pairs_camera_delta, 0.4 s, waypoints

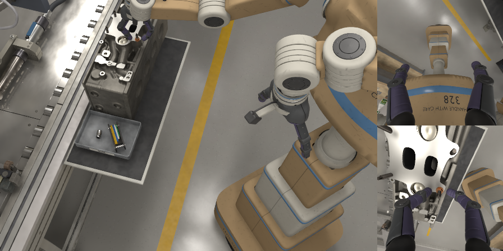R -170 -296 1297, -7 45 89, 100 4 6, 30, tips 0 -25 146, 0 21 147. L 194 -3 797, 14 38 92, -50 -77 39, 126, tips 0 75 146, 0 -74 147. Camera 2117, 2 -47 -88

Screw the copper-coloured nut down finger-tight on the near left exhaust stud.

R: position x=+0 y=+1 z=-2 rotation rx=+3.4 ry=-22.6 rz=-44.6 grip=-3 thumb thumb_x=+0 thumb_y=+3 thumb_z=+0 index index_x=+0 index_y=+0 index_z=+0 | L: position x=+0 y=+1 z=+0
